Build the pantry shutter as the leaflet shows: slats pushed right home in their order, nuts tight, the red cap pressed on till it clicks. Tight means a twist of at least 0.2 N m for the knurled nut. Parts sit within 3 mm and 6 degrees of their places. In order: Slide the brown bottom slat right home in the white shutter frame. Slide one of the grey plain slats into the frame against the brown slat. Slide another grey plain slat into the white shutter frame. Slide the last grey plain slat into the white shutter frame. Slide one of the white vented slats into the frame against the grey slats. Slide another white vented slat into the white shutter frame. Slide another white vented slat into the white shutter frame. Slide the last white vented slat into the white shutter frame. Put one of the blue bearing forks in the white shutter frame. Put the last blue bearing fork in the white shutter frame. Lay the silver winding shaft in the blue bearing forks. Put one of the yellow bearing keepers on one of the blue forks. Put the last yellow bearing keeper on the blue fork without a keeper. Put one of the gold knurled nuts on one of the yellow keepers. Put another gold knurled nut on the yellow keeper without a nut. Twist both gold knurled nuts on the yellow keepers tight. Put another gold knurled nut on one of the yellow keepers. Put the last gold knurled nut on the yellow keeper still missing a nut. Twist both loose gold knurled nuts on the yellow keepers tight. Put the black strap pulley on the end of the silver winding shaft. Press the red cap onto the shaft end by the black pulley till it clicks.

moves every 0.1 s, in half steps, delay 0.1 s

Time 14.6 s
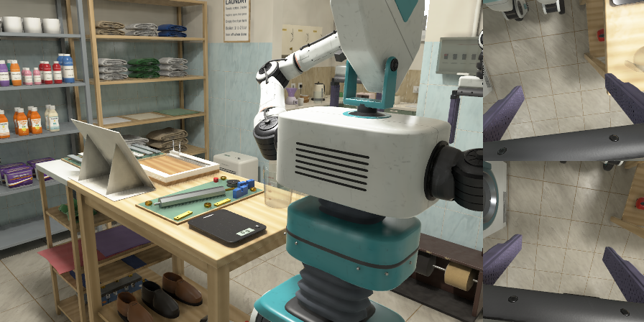C515 R657559511500600500429500570128e678525446 L586554550500600500428500570128e526521581

B557500501
B561500500
B564500500
B567500500
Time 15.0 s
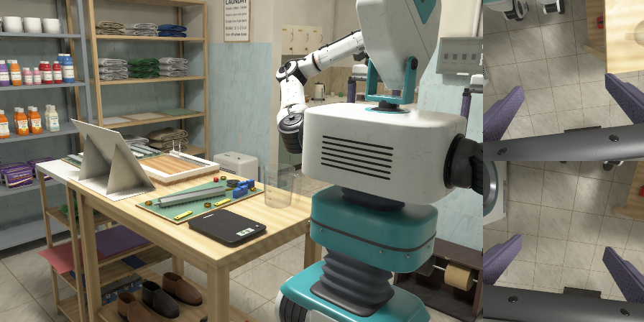C515 R675559530500600500428500570128e695525464 L604554568500600500428500570128e543521598

B569500500
B571500500
B571500500
B571500500
